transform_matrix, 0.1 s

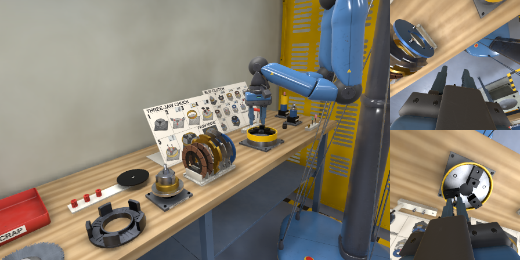R 368 -98 141, 0 -1 -100, -12 99 -1, 12. L 340 229 218, 1 0 -100, -93 -36 -1, 38. Base. Camera 166 1216 533, 40 -86 -33, -91 -40 -7
right matrix: -0.993 -0.120 0.002 0.368 -0.120 0.993 -0.006 -0.098 -0.002 -0.006 -1.000 0.141; gripper: 0.012
left matrix: 0.357 -0.934 0.007 0.340 -0.934 -0.357 0.000 0.229 0.003 -0.007 -1.000 0.218; gripper: 0.038
base: 0.000 0.000 0.000

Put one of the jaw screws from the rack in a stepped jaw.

right matrix: -0.988 -0.156 0.002 0.367 -0.156 0.988 -0.006 -0.097 -0.001 -0.006 -1.000 0.136; gripper: 0.000
left matrix: 0.357 -0.934 0.007 0.340 -0.934 -0.357 0.000 0.229 0.002 -0.007 -1.000 0.218
